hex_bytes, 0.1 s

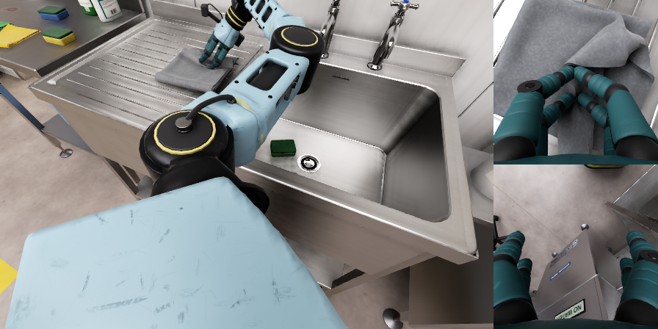R 426 268 -177, 0 100 0, -34 0 94, 112, tips 19 -66 131, 19 66 131, -19 66 131, -19 -66 131. L -121 365 688, -62 79 1, 2 0 100, 0, tips 19 4 132, 19 -8 133, -19 -9 132, -19 11 132. Camera 1302, 0 80 60, 100 0 0

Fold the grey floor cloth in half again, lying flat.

8008008008008008000008008008008008008008008008008008008008117FD7ED800800800FFF8007E27E180082A7E28008267E18007CC7D9
